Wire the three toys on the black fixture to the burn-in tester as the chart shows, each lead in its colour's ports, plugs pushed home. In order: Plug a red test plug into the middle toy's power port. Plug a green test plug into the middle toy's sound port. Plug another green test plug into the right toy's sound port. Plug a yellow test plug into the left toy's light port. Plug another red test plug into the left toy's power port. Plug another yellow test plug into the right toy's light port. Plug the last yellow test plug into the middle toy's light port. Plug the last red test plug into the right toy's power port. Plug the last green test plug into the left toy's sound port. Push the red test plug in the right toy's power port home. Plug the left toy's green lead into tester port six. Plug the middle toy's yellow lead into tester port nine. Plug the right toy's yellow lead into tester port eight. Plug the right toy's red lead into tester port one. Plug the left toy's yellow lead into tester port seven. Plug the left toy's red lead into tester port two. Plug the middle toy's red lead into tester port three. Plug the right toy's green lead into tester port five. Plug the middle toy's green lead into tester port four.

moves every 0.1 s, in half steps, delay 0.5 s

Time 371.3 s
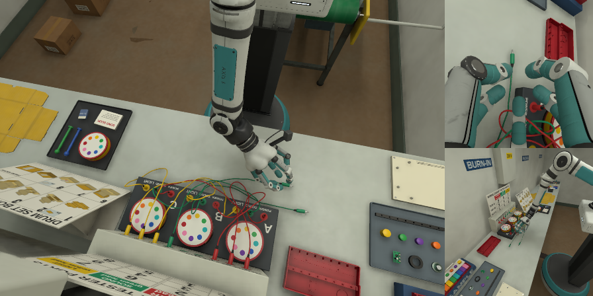C567 R534669294562562452430517431036t500474647i525492646m516521647r485521647l475492646e499539358

R498520496
hold
R497504497
hold
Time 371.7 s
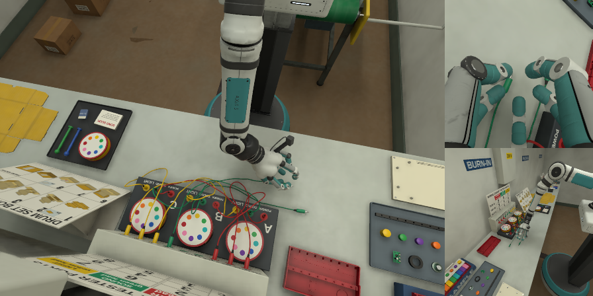C567 R543687300569570479452521414036t500474647i525492646m516521647r485521647l475492646e502552352

R498506494
R501510487
R503518481501502497500
R502526484
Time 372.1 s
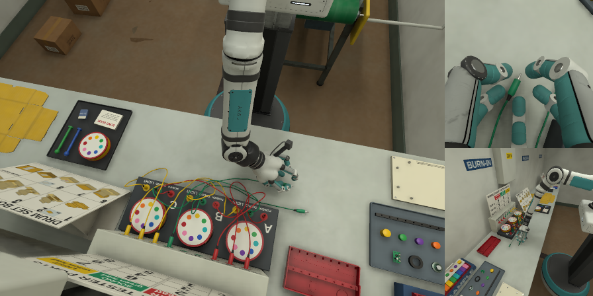C567 R543692301568571483456521413036t500474647i525492646m516521647r485521647l475492646e502556351

R500528489
R500524494
R498518496
hold
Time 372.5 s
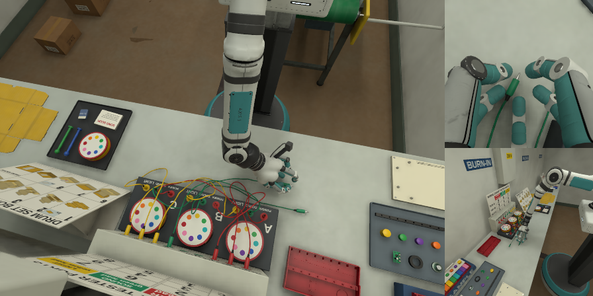C567 R544694299568571483456521413036t500474647i525492646m516521647r485521647l475492646e502557351

hold
Rr498501501l498501501
hold
Rt500502500i499501500m499498500r499500501l499502501
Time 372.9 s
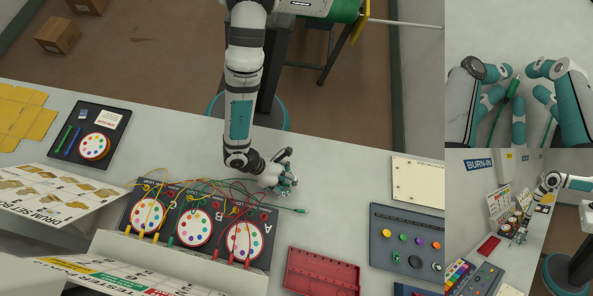C567 R544698298569570482455522413036t500474647i525492646m516521647r486521646l476491646e503563350

R499510498t500505500i495502500m497495500r501497501l503502501
R499512498t500505500i492503500
R499514498t500505500i495501500m496495500r501496501l503502501
R497514497t500505500i495502500m496495500r501496501l503503501
Rt500502499i498501499m498498499r499499500l499502500
R499508498t500505498i492503497m495494497r501495498l504505498
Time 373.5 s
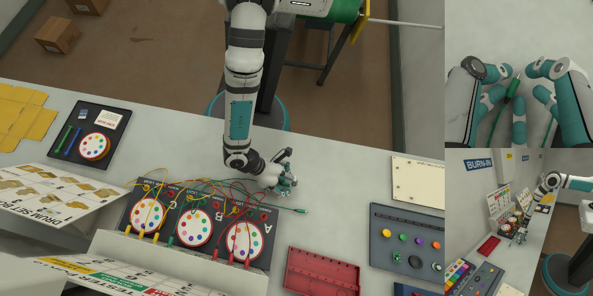C567 R544699298569570482455522413035t500474647i525492646m516521647r486520646l477491646e503564350

R502498499t500508496i488504494m493490494r504491495l508507495
R500488500t500510496i486504493m492489493r505488494l511507494
R499474498t500507497i491503495
R499468498
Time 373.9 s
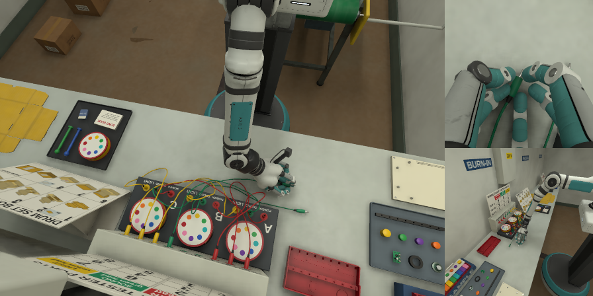C567 R544700297569570482455522413021t500480647i519494647m512516647r492515646l484492646e503565350

R498476496i494503496r504489494
R496486495t500496503i506498504m504505504r496500502l496502503
Rr495500503l495503503
Rr494499502
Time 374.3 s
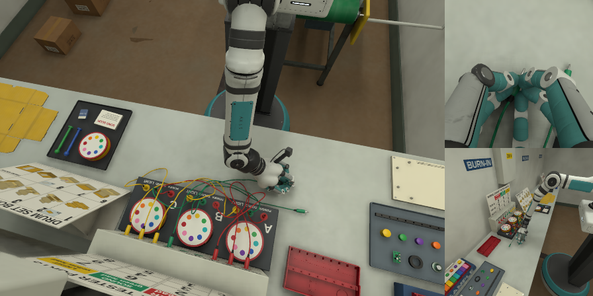C567 R544699298569570482455522413009t500487644i510496643m506509643r494514645l488493644e503563350

Rl498504501
Rl499504500
Ri501500500r498496499l501505499
hold
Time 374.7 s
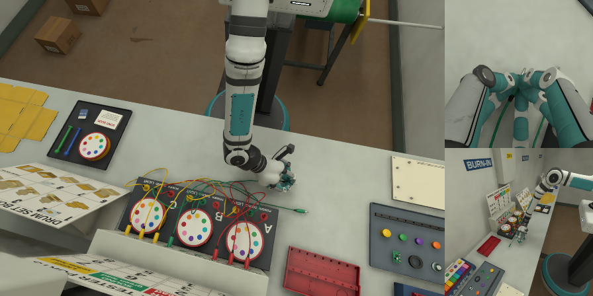C567 R544693298569570482455522413008t500488644i509497643m506508643r495513645l488492644e503558351

R497488497500502500500r499495498l502504498
R499464498500508500500l503504498
R495434498497516499500r500494498l504505497
R486410497497524497500r500494498
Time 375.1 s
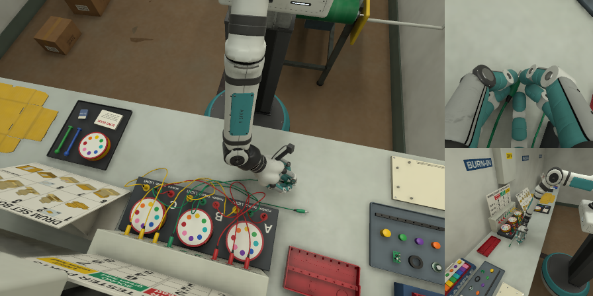C567 R544693298569570482455522413018t500484647i515495647m509513647r489516648l482493648e503558351

R469406493497532497500r501493498l504505497
R451422485497540497500r501493497l504505497
R437444482496546495500l504505497
R430458481496546495500r500493497l504506497
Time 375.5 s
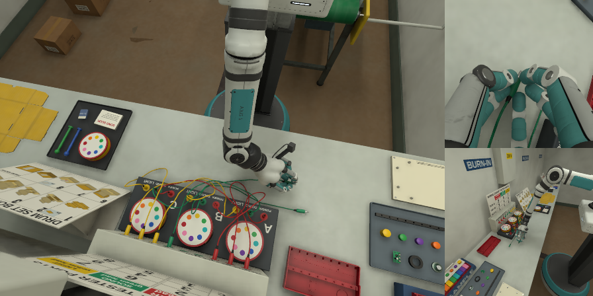C567 R544690298569570481454522414018t500484647i515495646m509513647r489516648l482494648e503554352

R424466479494546496500r500492497
R422472478494548496500r499492497l504506498
R420480474494548496500l504507498
R419484470494546496500
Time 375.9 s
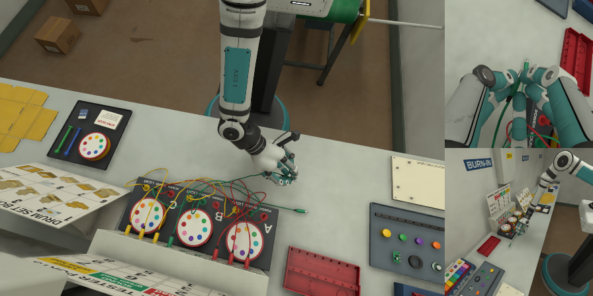C567 R538669296562568462434520427017t500484647i515495647m509513647r490515648l483494647e502535359

R418490468494546496500r499492497
R416496467495546498500r499491497l504507497
R414502464495546498500l505508497
R411508456494546496500
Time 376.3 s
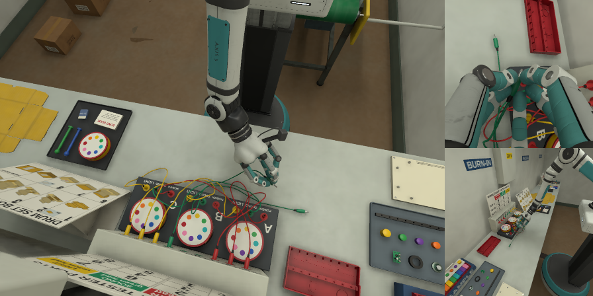C567 R524661292549565442415520451017t500484647i515495647m509513647r491515647l484494647e497527365

R410516448494544496500
R411524445495542498500r498490496l504508496
R415530444495540498500
R417534439495540498500l504509496
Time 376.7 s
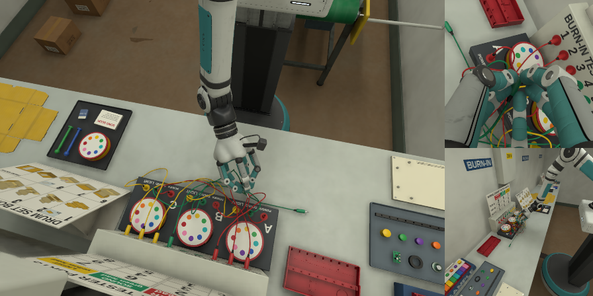C567 R504657285525561425403522486017t500484647i515495647m509513647r491514647l484494647e494526367

R429538436497534497500
R450542436497524499500
R470540443498514501500r498489496
R485532457498508501500l505510496
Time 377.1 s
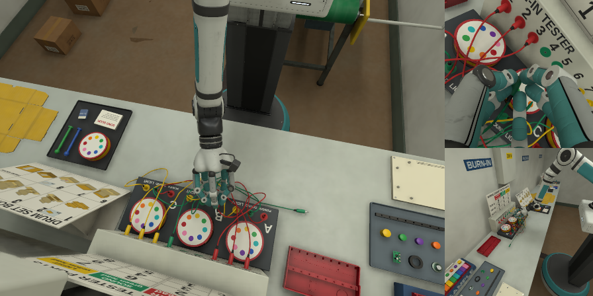C567 R484660275500557418405525517017t500484647i515495647m509513647r491514647l485494647e492532364

R492520471
hold
hold
hold
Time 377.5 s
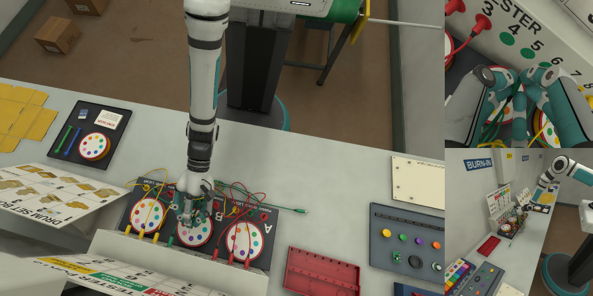C567 R468667263481556419412527539016t500484647i515495647m509513647r491514647l484494647e490544358

Rr497488496l505511496
hold
R498506494
hold
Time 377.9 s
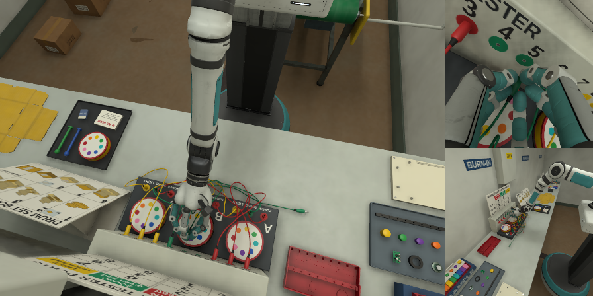C567 R466671257478555419414527542016t500484647i515495647m509513647r491514647l484494647e491551356

hold
Rr498487496l505512496
hold
R496504495l506512495
R493504488502498499500r498487495
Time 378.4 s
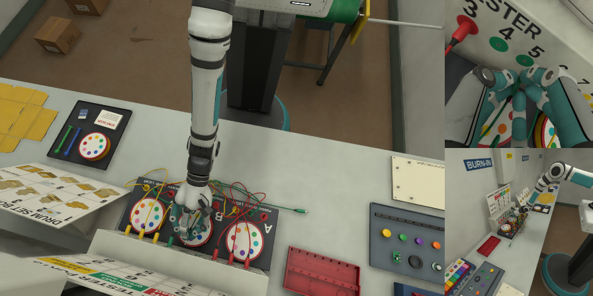C567 R467671257478555419414527542017t500484647i515495647m509513647r490514647l484494647e491551355

R490504480502496499500
R491504482
R492504486500498500500r498487494l507513494
R493502488
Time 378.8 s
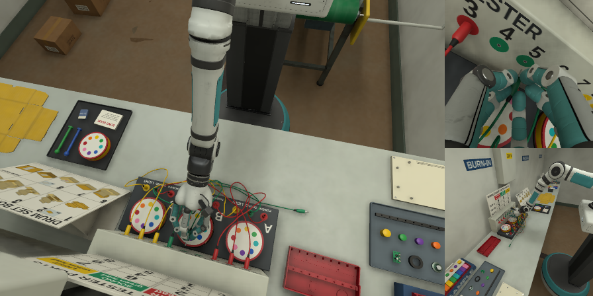C567 R467671257478555419414527542017t500484647i515495647m509513647r490514647l484494647e491551355

R494504490r498486494
R494502490
R495502489
R495502489l507513494
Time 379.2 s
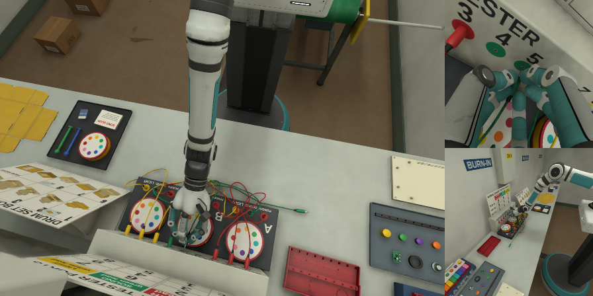C567 R466671254479555419413527541016t500484647i515495647m509513647r490514647l484494647e490552355

hold
R494502491l508513494
hold
Rr498485494
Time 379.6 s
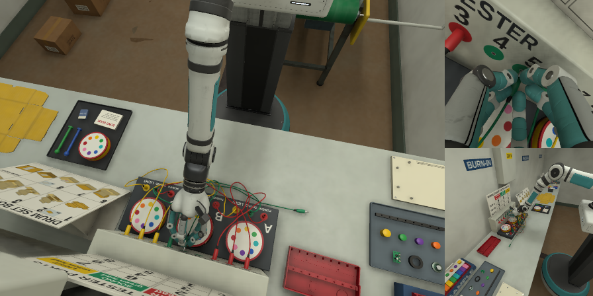C567 R465671252480556420413527541016t500484647i515495647m509513647r490514647l484494647e490553355

R494498491
R494496490
R495496489496500500500l509514494
R495496487490500502500
R493500488484500504500l509514493
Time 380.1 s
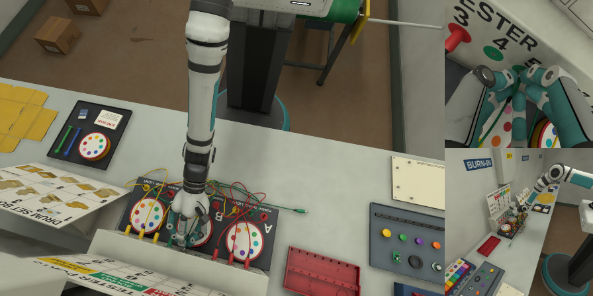C567 R465671252480556420413527541017t500484647i515495647m509513647r490514647l484494647e490553355

R494504490480500504500r499484494
R494504490478500505500l510514493
R494502490479500506500l510514493
hold
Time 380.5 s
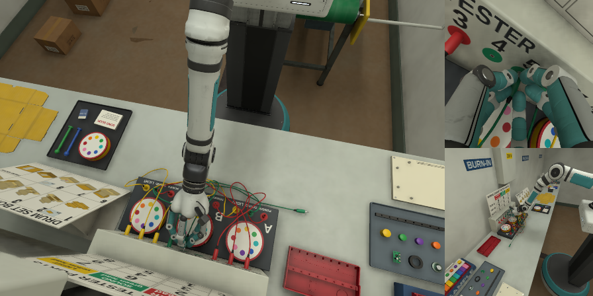C567 R465670252480555419413527541017t500484647i515495647m509513647r490514647l483494647e490553355

R493502488494500500500r499484493l510514492
hold
Rl511514492
R494500490496500502500t500499500i501500500m501501500r498484493l510514492
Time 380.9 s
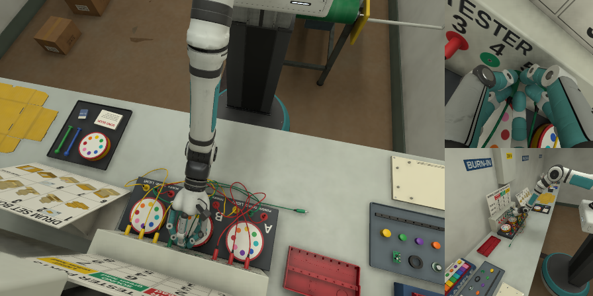C567 R465670251478546414412529538017t500484647i515495647m509513647r490514647l483495647e490556354

R495504493t500495500i504499500m503504500r495488494l506513492
R497506497494500502500t500492500i508498501m505507500r492491494l502512493
R497510499491500506500t500491500i509497500m505507500r490494494l499511493
R498516501492498507500r490495495l498511494
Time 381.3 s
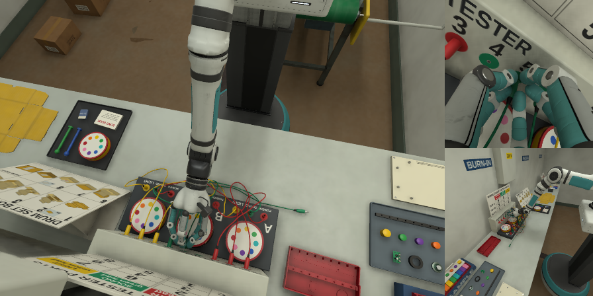C567 R465670251478540411411530536016t500484647i515495647m509513647r491514647l483494647e490558354

R502522504492498507500r490495497l498510495
R500526506491500506500r490496499l497510497
R501528508493500505500r490497500l496509499
R502530510497500503500r489498502l495509501
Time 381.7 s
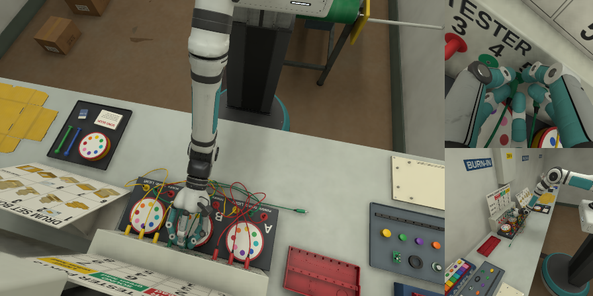C567 R465669251477537410411530535025t500478647i520494647m513517647r489515645l482494646e490559354

Rr492499502l495506502
R497504499498500501500r502504503l497495504
Rr505505502l499492503
Rr506505502l500492503
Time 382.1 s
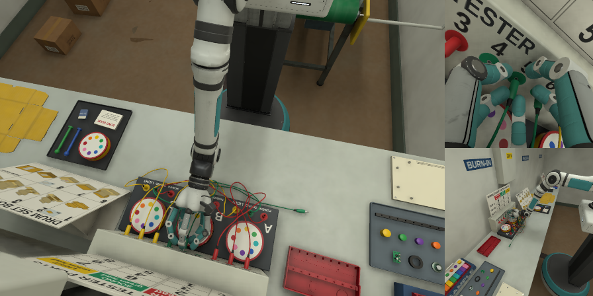C567 R465671251476529407409527532032t500474647i525492646m515521647r488516642l481494642e490564353

Rt500503500i499500500m499498500l501495501
Rt500506500i496502500m497496500r504499501l504499501
Rm497496500r504497500l505501500
Rt500506500i495502500m497495500r504496500l505501500
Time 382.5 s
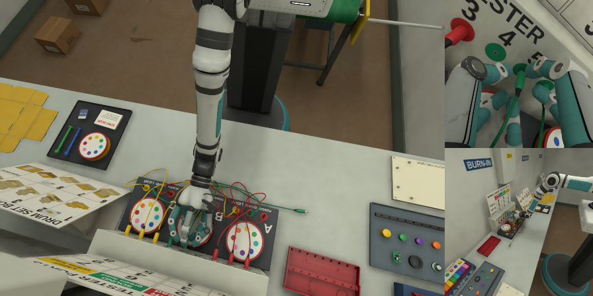C567 R466674253476528407409526532036t500474647i525492646m515521647r478516645l475500644e490567353

Rt500506500i495501500m496495500r504495500l506502500
Rt500506500i495501500m496495500r503496500l505502500
Rt500506500i495501500m496495500r503495500l506502500
Rt500506500i495502500m496495500r504495500l506502500
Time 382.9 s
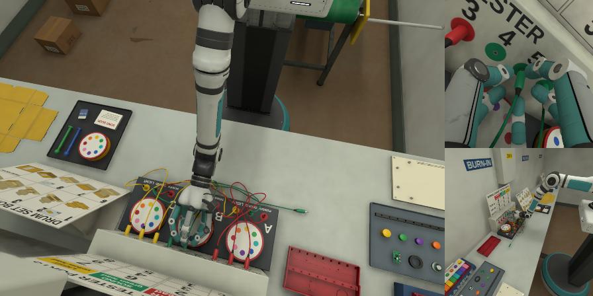C567 R466674253476528407409526532031t500478647i523492647m514519647r485520647l477493647e490567353

Rt500506500i495502500m496495500r503495500l506502500
Rt500503499i495502500m496495499r504495499l506502499
Rt500501499i495502500m499498499r504495499l507502499
R496504491i494502500r501499499l502500499
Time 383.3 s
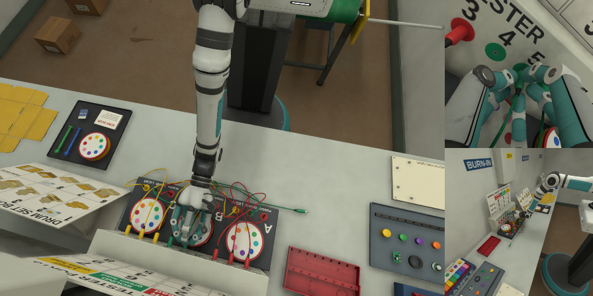C567 R466674253476528407409526532019t500484647i519494647m510514647r489516647l482494647e490567353

R495502487t500508496i492502495m493491494r505493495l509503495
R494502485t500519488i477507483m484478482r515480483l524508482
R493502483t500528480i466511469m477468468r522470469l536512468
R494502481t500530477i464512466m476466463r524467464l539513463
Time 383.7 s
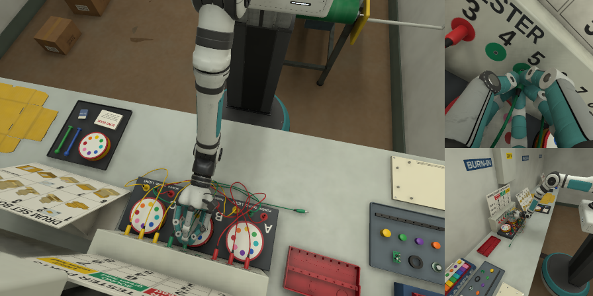C567 R466674253476528407409526532010t500488648i513496647m507511648r492511648l487496648e490566353

R494500481i465511467
Rl538512464
R494502485t500528478
hold
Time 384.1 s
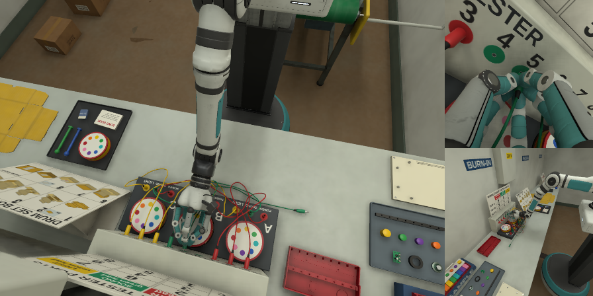C567 R465673252476528407409526532007t500489647i511497647m506510647r492510647l489497647e490567352

hold
hold
R495502487
R494500485
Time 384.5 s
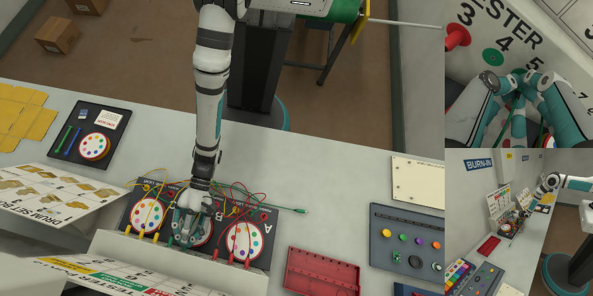C567 R465673251476528407409526532005t500491646i509498645m505509647r493509646l490497647e490567352

R493500483
hold
R493498483
Ri466510468m478465463l538513463
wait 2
R495502493t500515491i481505487m487480485r514482485l522508485
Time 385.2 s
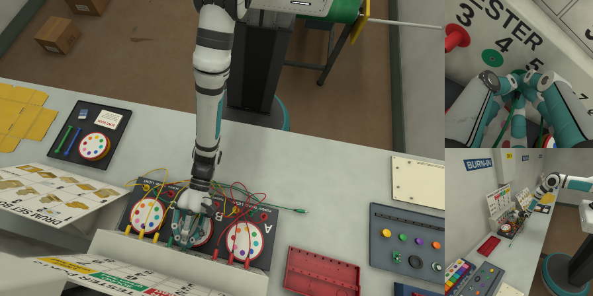C567 R465673250476528407409526532005t500491646i509498645m505510647r493509646l489497647e490567352

R495500489t500499500i499500500m499500500r500499500l501500500
R496500491i501500500m500501500r499500500l499500500
hold
R497502493t500500499m501500499r501500499l501500499
R497504499i501500500r501500499l501500499
R499504507t500495500i505498500m503503500r499503499l497499499
